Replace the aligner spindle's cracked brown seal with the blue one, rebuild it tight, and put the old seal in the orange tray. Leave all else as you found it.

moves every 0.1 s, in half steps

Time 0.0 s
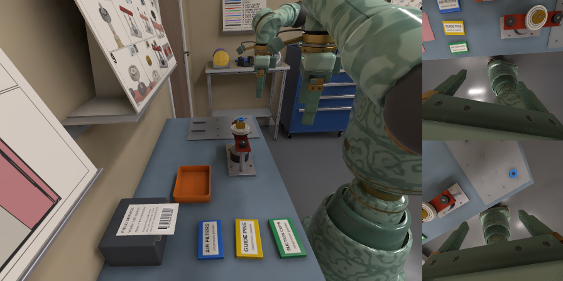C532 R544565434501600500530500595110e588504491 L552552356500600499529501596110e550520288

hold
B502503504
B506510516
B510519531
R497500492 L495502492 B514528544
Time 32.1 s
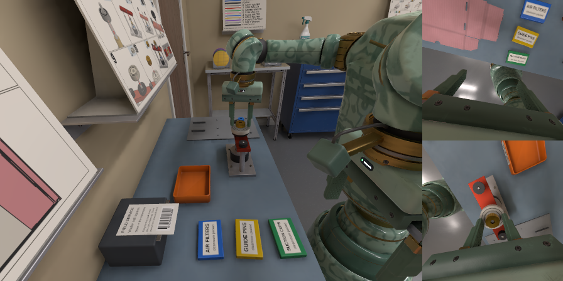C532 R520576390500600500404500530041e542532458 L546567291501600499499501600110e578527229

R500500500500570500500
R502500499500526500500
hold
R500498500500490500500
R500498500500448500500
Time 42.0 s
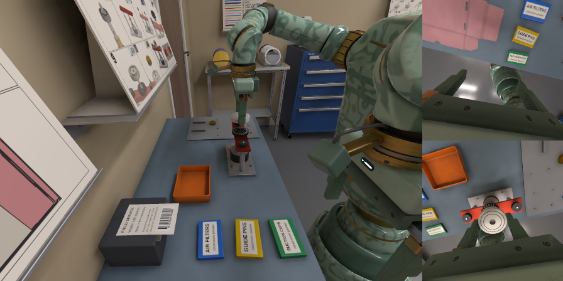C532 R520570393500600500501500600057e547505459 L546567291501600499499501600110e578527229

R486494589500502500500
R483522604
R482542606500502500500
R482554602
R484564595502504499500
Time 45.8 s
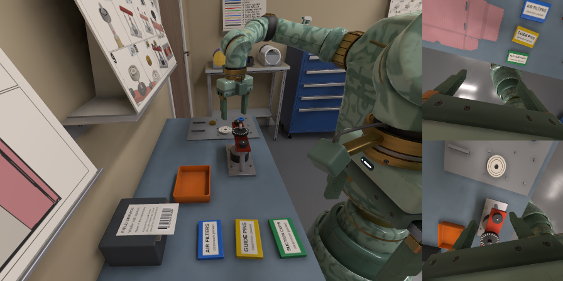C532 R517576406500600500591500541072e552513469 L546567291501600499499501600110e578527229

R520474393497586499495
R514512426497560499500
R507548469
R501560497498504501505
R499552503
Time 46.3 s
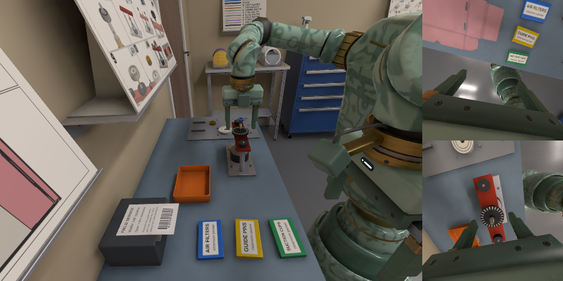C532 R520581390500600500600500499067e543517458 L546567291501600499499501600110e578527229

R501536502
R502522499
R500512500
R501506502500500500476
hold
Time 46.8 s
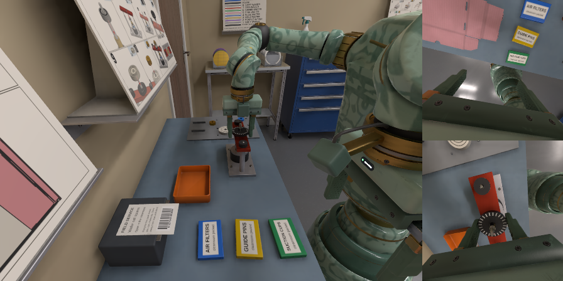C532 R520587390500600500600500499053e543520458 L546567291501600499499501600110e578527229

hold
hold
R500486500
R500472500
R502456499
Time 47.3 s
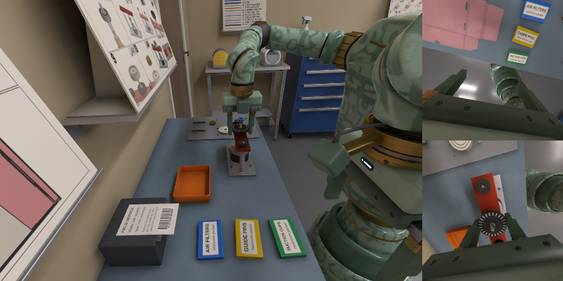C532 R520583390500600500600500499053e543519458 L546567291501600499499501600110e578527229

R503446501
R503432501
R505424507500496500500
R509442539500470500500
R516472578502442499500
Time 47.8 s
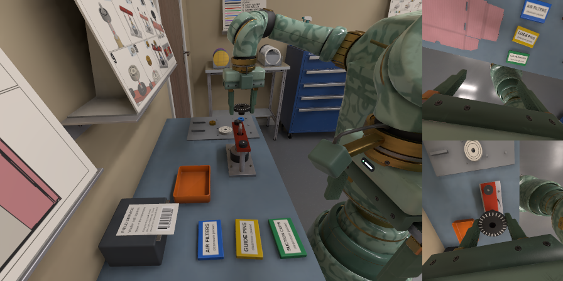C532 R521567396500600500599500515053e547509461 L546567291501600499499501600110e578527229

R519508602502428499500
R521536608502424499500
R520554606502424499500
R520562600502424499500
R519570596502426499500
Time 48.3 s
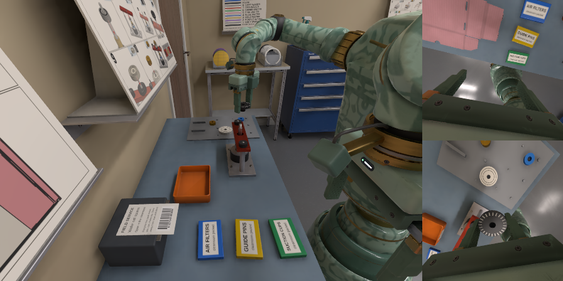C532 R526579423500600500566500575053e565514481 L546567291501600499499501600110e578527228

R517576592502426499500
R516582584503426501500e556532538
R516584573503428501500e549528530
R512580551503438501500
R505570530502452499500
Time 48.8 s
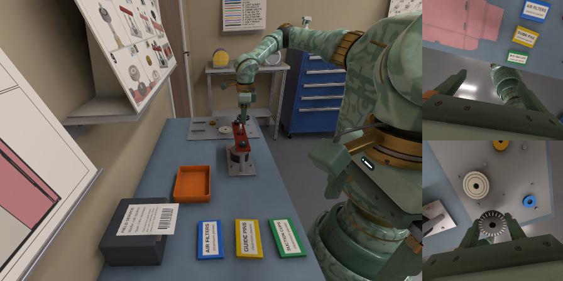C532 R530600441500600500510500600053e578523491 L546567291501600499499501600110e578527228

R501554513500472500500
R501538504
R502524499
R502514499
R500508500
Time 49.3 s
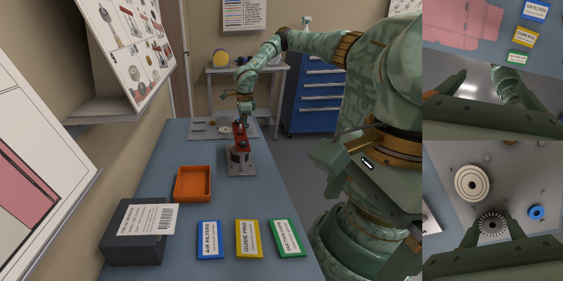C532 R530608442500600500502500600053e577526491 L546567291501600499499501600110e578527229

R500504500
hold
hold
R500500500
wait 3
R500500500500500500514
hold
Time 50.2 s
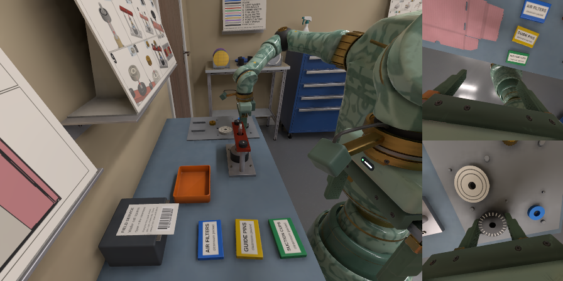C532 R530608442500600500502500600053e577526491 L546567291501600499499501600110e578527229

R502502499
R502502499
hold
R501492502
R501480502
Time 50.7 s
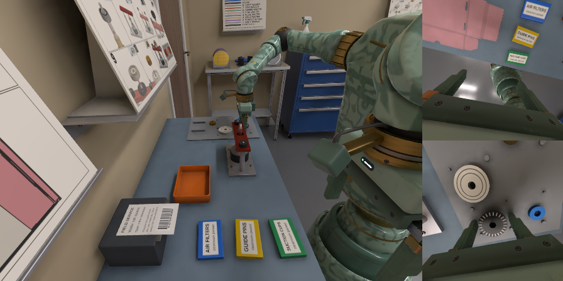C532 R530608442500600500502500600067e577526491 L546567291501600499499501600110e578527229

R502464499
R502454499500502500497
R499456498500532500507
R499464496500572500495
R499466492500600500500
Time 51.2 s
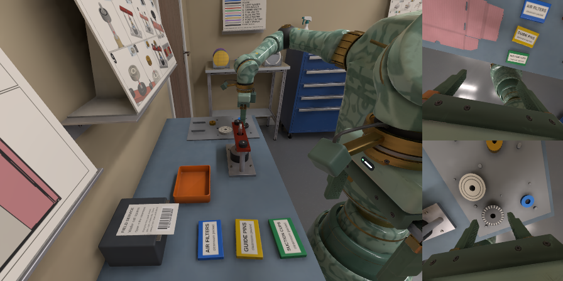C532 R530598442500600500527500596064e579524492 L546567291501600499499501600110e578527229

R499462487500614500491
R498462484500618500500e492490497
R495464481497620499496e486488493
R493466477497620499500
R494466474500620500496
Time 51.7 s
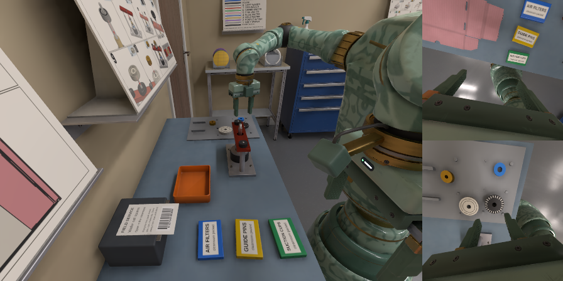C532 R529589437500600500598500521051e577522490 L546567291501600499499501600110e578527229

R493468472500618500500
R493472471498618501495
R492474469498620501500
R492474469500620500496
R491474467500618500500e471492481
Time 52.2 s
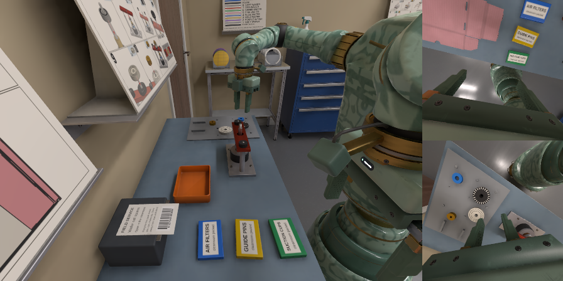C532 R526581430500600500562500422038e570522487 L546567291501600499499501600110e578527229

R490478465498618501500e474494482
R490478465498620501500e470500478
R490482465500620500500e470500479
R490484463500618500500
R491486461498618501503
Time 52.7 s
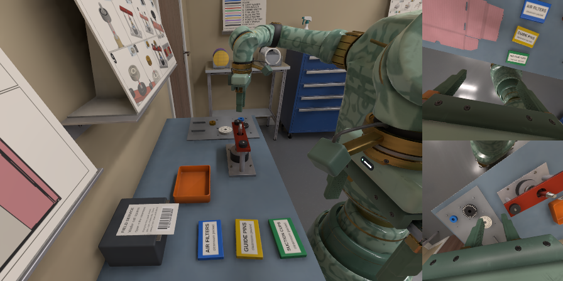C532 R524576420500600500458500409038e562521481 L546567291501600499499501600110e578527229

R491488461498620501500
R489492461500620500496
R489502461500618500500
R490510463498618501500
R494516474498608501500
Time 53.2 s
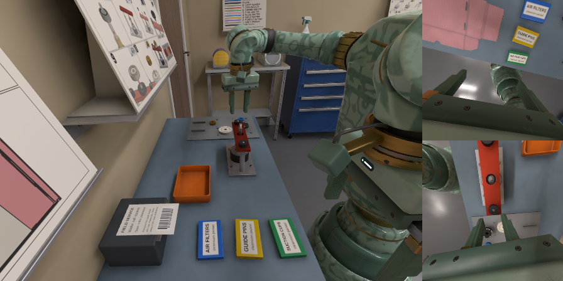C532 R520575410500600500400500497037e554526473 L546567291501600499499501600110e578527229

R497522486500594500500
R500528494500560500500
R499532498498524501500
R500528500
R503518501500500500500
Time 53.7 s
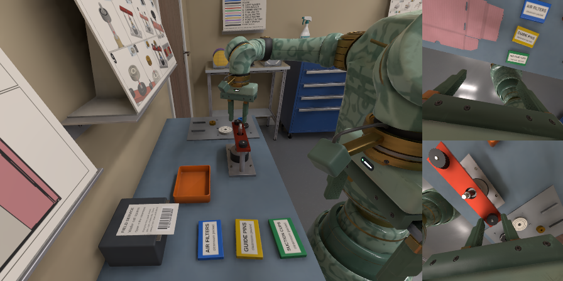C532 R520582408500600500409500542037e552533472 L546567291501600499499501600110e578527229

R503508501
R500504500500500500464
hold
hold
hold
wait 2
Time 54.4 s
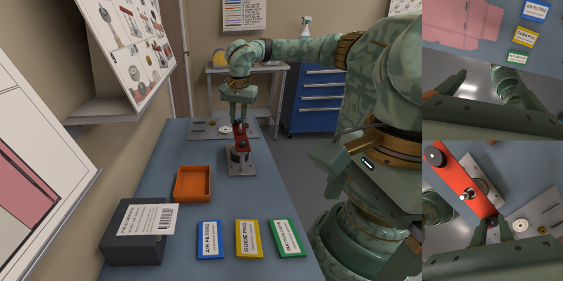C532 R520584408500600500410500543025e552533472 L546567291501600499499501600110e578527229

R500498500500450500500
R500498500500402500500
R501498502501382502500
R501498502501382502500
R501498502501380502500e499472498
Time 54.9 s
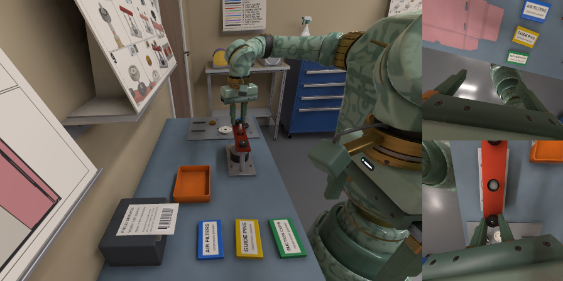C532 R520584408500600500406500466025e552529472 L546567291501600499499501600110e578527229

R500498500501380502500
R500498500501382502500
R500498500501382502500
R500498500501382502500
R500498500501380502500
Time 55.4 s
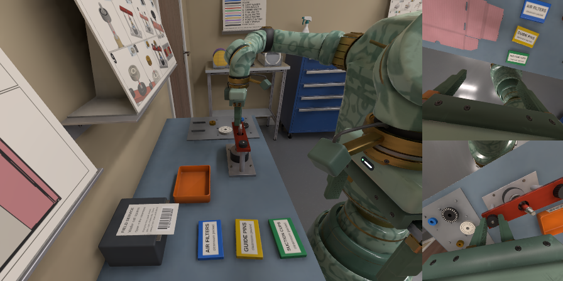C532 R520584408501600500489500401025e552523472 L546567291500600499499501600110e578527229

R500498500501380502500
R500498500501382502500
R500498500501382502500
R500498500501380502500e504472499
R500498500501382502500
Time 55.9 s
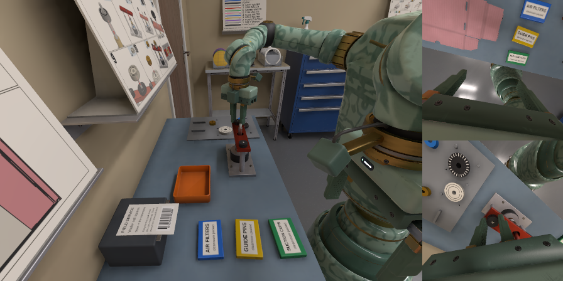C532 R520584408500600500584499446025e553518472 L546567291501600499499501600110e578527229

R500498500503382501500
R502498499503382501500
R502498499501382502500
R502498499501380502500
R503498501501380502500
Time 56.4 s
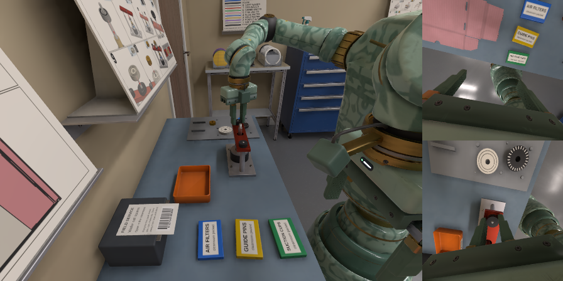C532 R520584408500600500587500550025e553513470 L546567291501600499499501600110e578527229

R503498501501382502500
R503498501500382500500
R503498501500380500500
R503498501502388499500
R503498501502430499500
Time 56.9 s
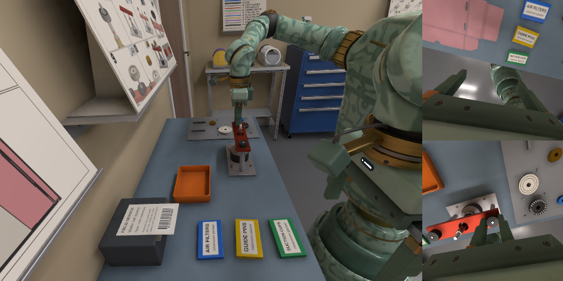C532 R520583408500600500496500600025e553510470 L546567291501600499499501600110e578527228

hold
hold
hold
R503498501502500499515
R503498501502508499511
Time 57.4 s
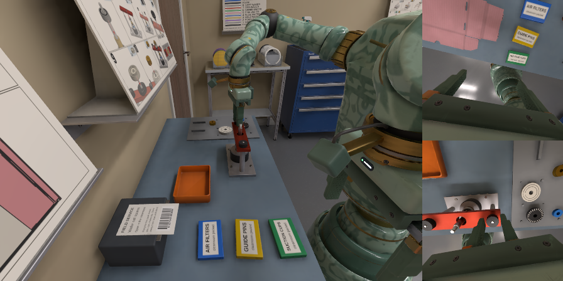C532 R520583408500600500485500599040e553510470 L546567291501600499499501600110e578527229

R503498501501550502500
R500498500501596502500
R500498500500616500500
R500500500498620501500
R503500501498622501500e502508506
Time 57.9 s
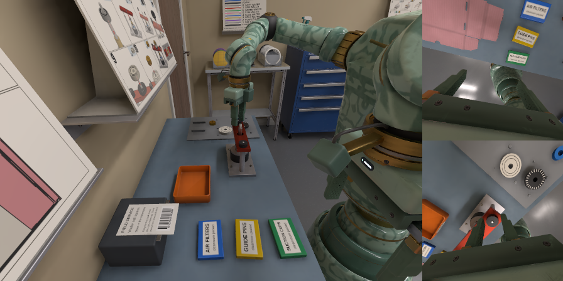C532 R520583408500600500569500572036e553513470 L546567291501600499499501600110e578527229

R503500501498620501500
R502500499498620501500
R500500500500620500500
R500498500500620500500
R500498500498620501500
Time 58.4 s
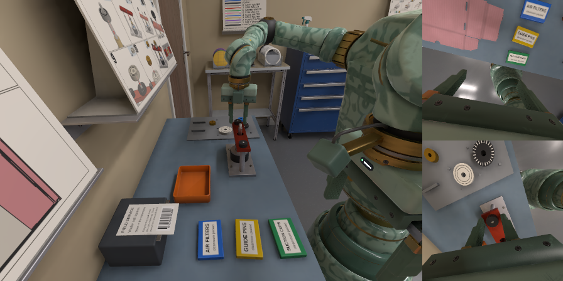C532 R520583408500600500595500469036e553516471 L546567291501600499499501600110e578527229

R500500500498620501500
R502500499498620501500
R502500499500620500500
R502500499500620500500
R500500500500620500500
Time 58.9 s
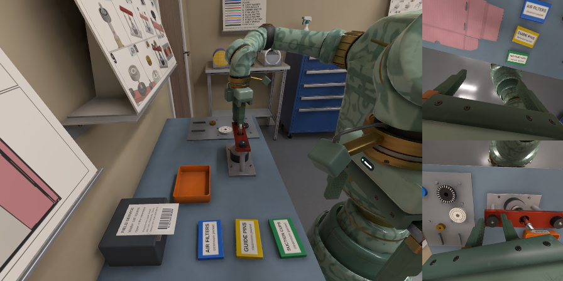C532 R520583408500600500514500401036e553522472 L546567291501600499499501600110e579527229

R501500502500620500500e498514501
R501500502500620500500
R500498500500620500500
R500498500499620503500
R502500499498620501500
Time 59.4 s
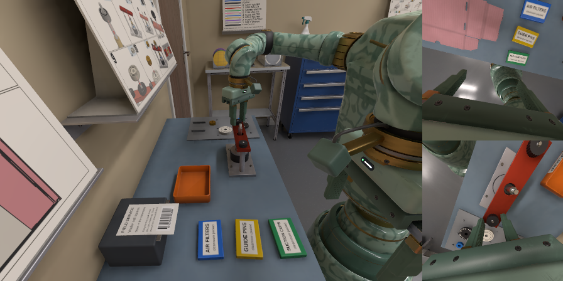C532 R520583408500600500417500444036e552526472 L546567291500600499499501600110e578527229

R502500499500620500500
R500500500500620500500
R500500500500620500500
R502500499498612501484
R502498499498572501500
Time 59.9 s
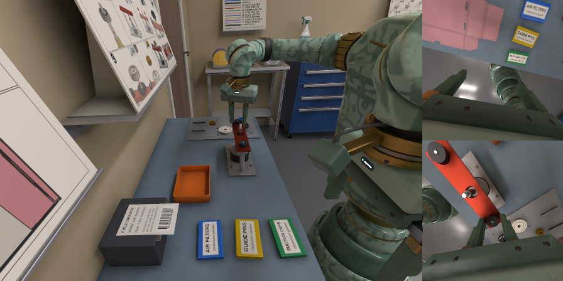C532 R520583408499600500410499544025e552533472 L546567291501600499499501600110e578527229

hold
hold
R502498499500492500500
R502498499502450499493e501482502
R502498499502404499504
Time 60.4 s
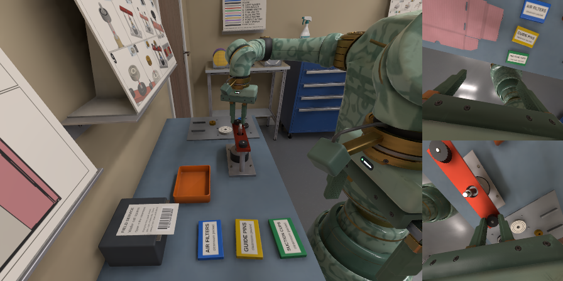C532 R520583408500600500403500526025e552532472 L546567291501600499499501600110e578527229

R503498501502384499500
R503498501502380499500
R503498501502380499500
R502498499502380499500
R502498499502380499500
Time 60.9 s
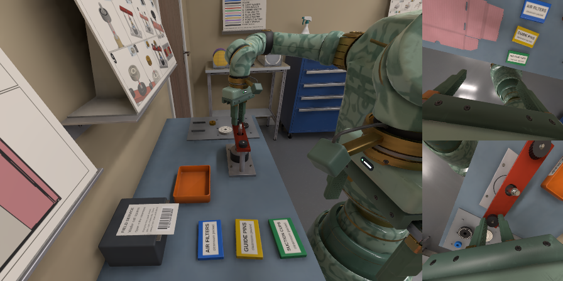C532 R520583408500600500434500425025e552526472 L546567291501600499499501600110e578527229

R503498501502380499500
R503498501502380499500
R503498501502380499500
R503498501502380499500
R503498501502380499500
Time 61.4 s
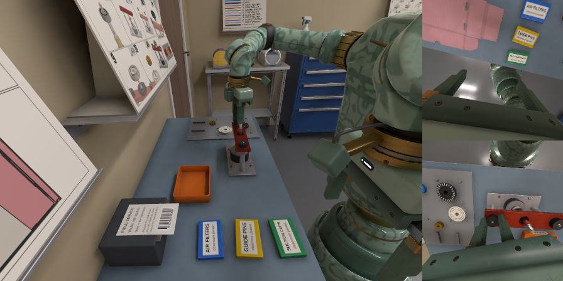C532 R520583408500600500539500408025e553521472 L546567291501600499499501600110e578527229

R503498501503380501500
R503498501503380501500e500474496
R503498501502378499500
R503498501502378499500
R503498501502380499500
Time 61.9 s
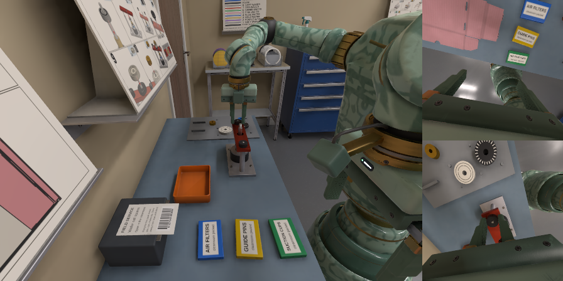C532 R520583408500600500600500495025e553516471 L546567291501600499499501600110e578527229

R503498501503380501500
R503498501503380501500
R503498501502380499500
R503498501502380499500
R502498499502380499500
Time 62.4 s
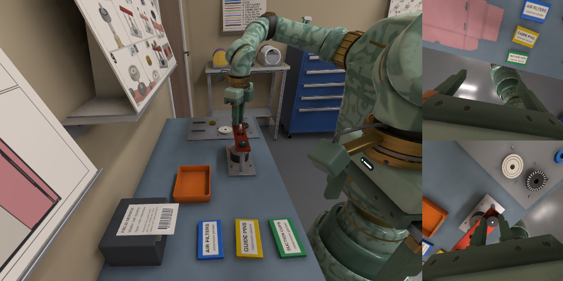C532 R520583408499600500548500588025e553512470 L546567291501600499499501600110e578527229

R503498501502380499500
R503498501502388499500
R503498501502428499500
hold
R502498499502496499500
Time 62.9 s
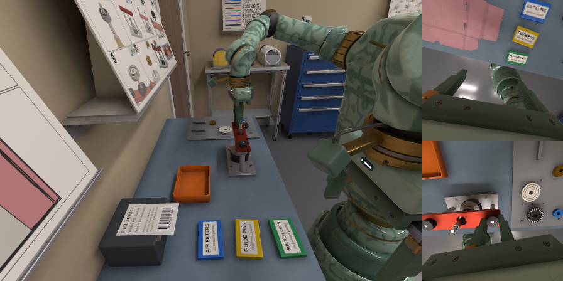C532 R520583408500600499485501599025e554510470 L546567291501600499499501600110e578527229

hold
R502498499502500499515
R503498501502500499511
R501498502501508502500
R500498500500550500500e499498498
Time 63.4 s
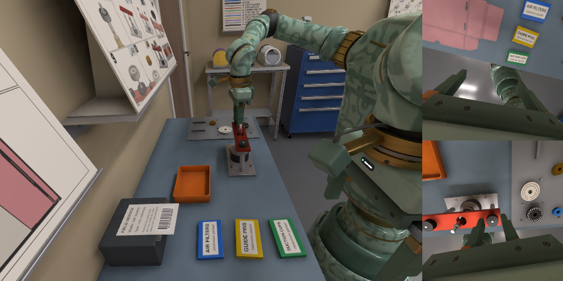C532 R520583408500600500491500600036e553510470 L546567291501600499499501600110e578527229

R500500500500596500500
R500500500500616500500
R501500502498620501500
R500498500498620501500
R502498499498620501500
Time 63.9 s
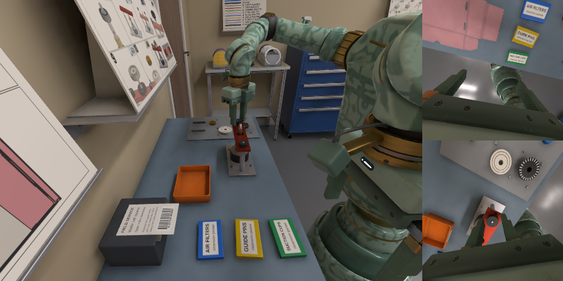C532 R520583408500600500583500555036e553513470 L546567291501600499499501600110e578527229

R500500500501620502500
R503500501500620500500
R502498499498620501500
R500500500498622501500
R500500500500622500500e498510501
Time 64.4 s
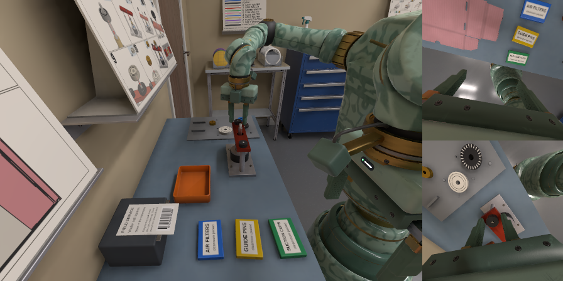C532 R520583408500600500586500448036e553518471 L546567291501600499499501600110e578527229

R500498500500620500500
R502498499500618500500
R503500501499620503500
R503500501501620502500
R500500500500620500500
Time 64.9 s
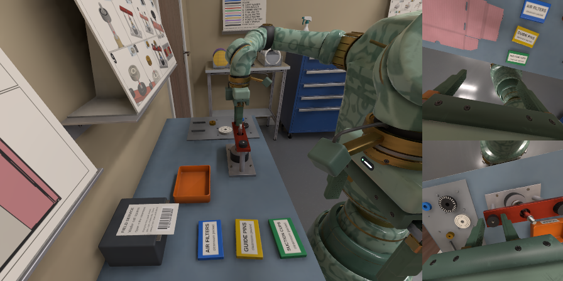C532 R520583408500600501492501400036e553522472 L546567291501600499499501600110e578527229

R500500500498620501500
R500500500498620501500
R500500500500620500500
R502500499500620500500
R502500499500620500500
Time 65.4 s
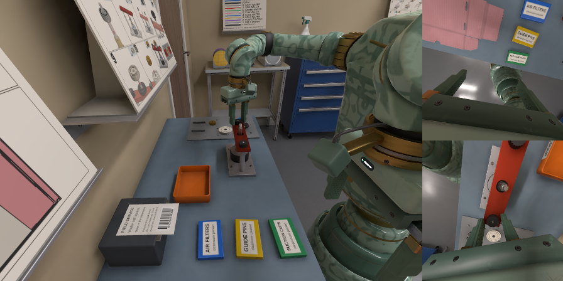C532 R520583408500600500407500464036e552528472 L546567291501600499499501600110e578527229

R501498502500620500500
R500498500498620501500e500516500
R502500499498612501484
R502500499500570500500
R500498500500526500500
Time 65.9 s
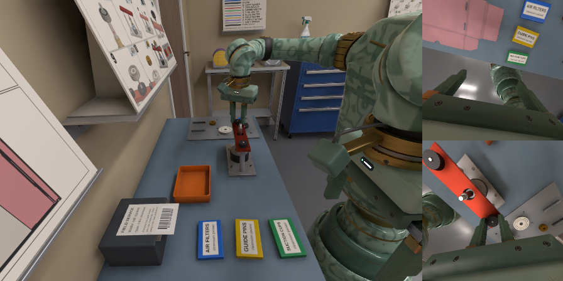C532 R520583408500600500412500548025e552532472 L546567291501600499499501600110e578527229

hold
R502498499500492500500
R502498499500450500493
R502498499500404500504
R502498499502382499500
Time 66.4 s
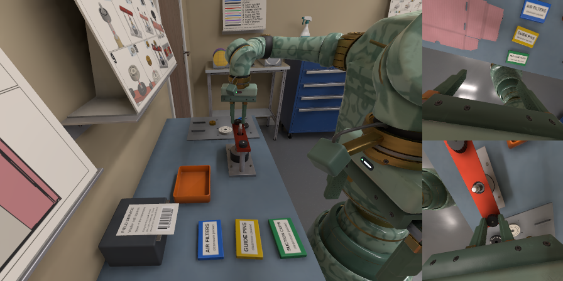C532 R520583408500600500400500504025e552530472 L546567291501600499499501600110e578527229

R502498499502380499500
R502498499502380499500
R502498499500380500500
R503498501502380499500
R503498501502380499500
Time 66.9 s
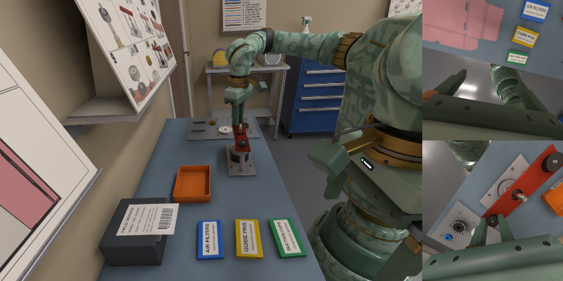C532 R520583408500600500453500412025e552525472 L546567291501600499499501600110e578527229

R503498501502380499500
R503498501502380499500
R503498501502380499500e500474496
R503498501502380499500
R503498501502380499500
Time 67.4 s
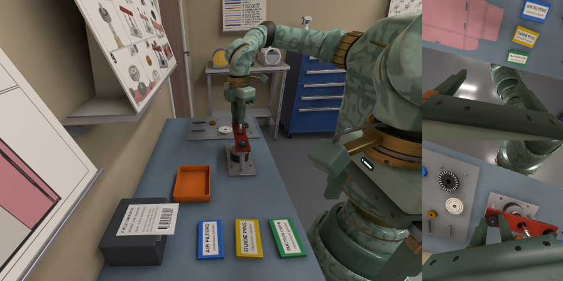C532 R520583408500600499558500419025e553519472 L546567291501600499499501600110e578527229

R503498501503380501500
R503498501503380501500
R503498501502380499500
R503498501502380499500
R503498501503380501500
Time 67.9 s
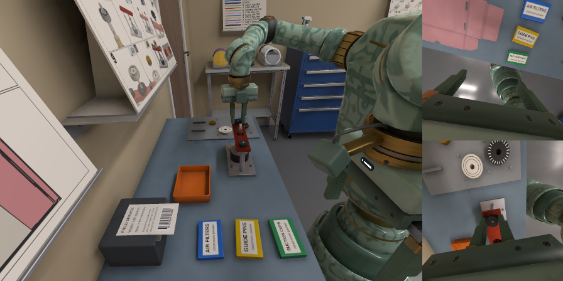C532 R520583408500600500599500517025e553515471 L546567291501600499499501600110e578527229

R503498501503378501500
R501498502502378499500
R501498502502380499500
R501498502502380499500e500480494
R501498502502380499500
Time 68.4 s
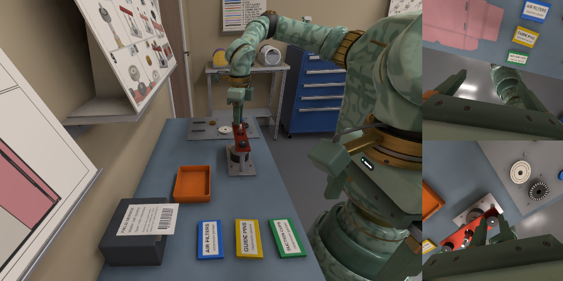C532 R520583408500600500527500596025e553511470 L546567291501600499499501600110e578527229

R501498502503388501500
R500498500503430501500
R500498500502474499500
hold
hold
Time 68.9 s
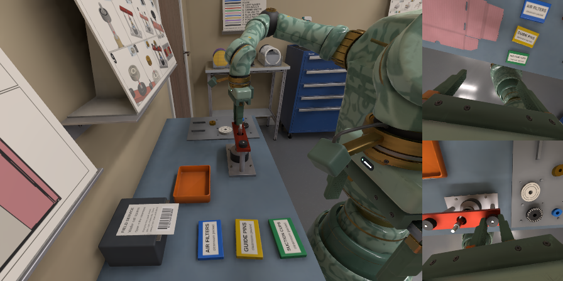C532 R520583408500600500485500599025e553509469 L546567291501600499499501600110e578527229

R500498500501500502514
R500498500501500502511
hold
R503500501
R503500501500508500500
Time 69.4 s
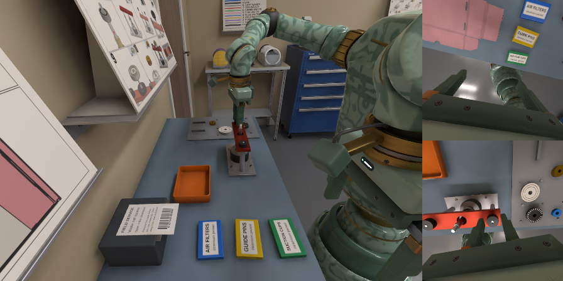C532 R520583408500600500486500599036e553509469 L546567291501600499499501600110e578527229

R502500499500550500500
R500498500500594500500
R500498500498616501500
R500500500498620501500
R503500501498620501500
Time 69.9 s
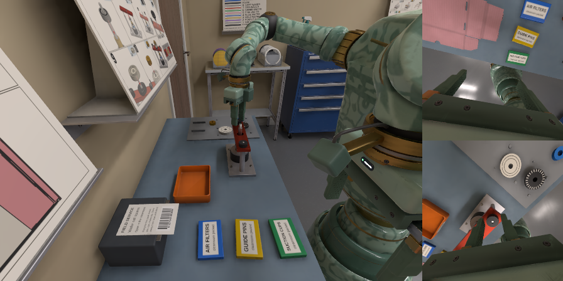C532 R520583408500600500569500572036e553512470 L546567291501600499499501600110e578527229

R501500502498620501500e498510501
R502500499498620501500
R502498499500620500500
R500496500500620500500
R503500501498622501500
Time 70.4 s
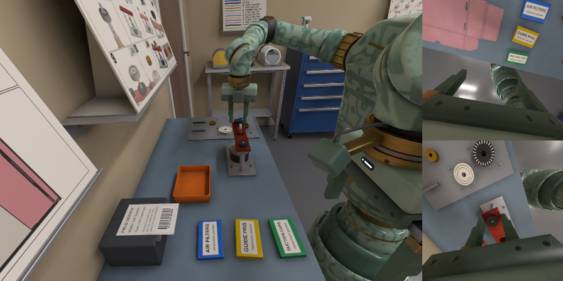C532 R520583408500600501595500469036e553516471 L546567291500600499499501600110e578528229

R500500500498622501500
R500500500498620501500
R500500500500620500500
R502500499500620500500
R502500499500620500500
